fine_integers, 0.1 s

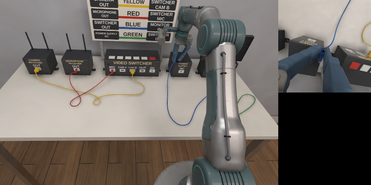R 673 223 127, -1 4 -100, -34 94 4, 12. Base. Camera -204 184 637, 71 19 -68, 31 -95 5
67314,22278,12743,5494,-30882,-612,1193,0,0,0

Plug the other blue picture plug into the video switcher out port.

67156,21915,12602,5490,-30872,-603,614,3,-18,-2
